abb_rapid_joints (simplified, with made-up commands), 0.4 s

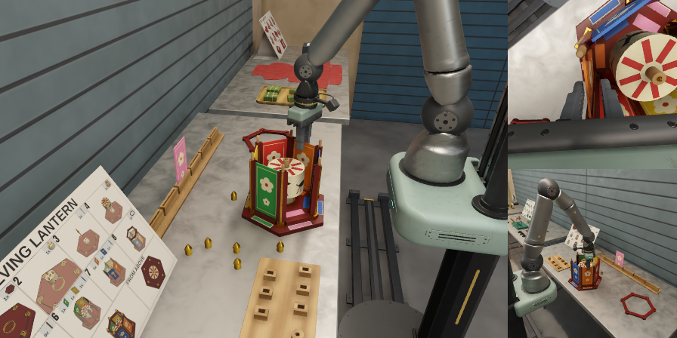R joints 14 13 6 134 -2 33 -159, 388 -51 1001, 0 0 -100, 46 89 0, 22. Torso joints 594. Base. Camera 323 952 1514, 18 -84 -52, -98 -20 0
MoveAbsJ [13.7,13.2,5.8,133.9,-1.9,32.8,-159.0], v10, fine, tool0;
g_MoveTo 21.9;
Set_torso [594.4];
Set_base [0.0,0.0,0.0];

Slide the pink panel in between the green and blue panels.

MoveAbsJ [10.1,12.7,6.3,123.9,-1.6,43.3,-147.9], v200, fine, tool0;
g_MoveTo 27.0;
Set_base [0.0,-0.3,0.0];
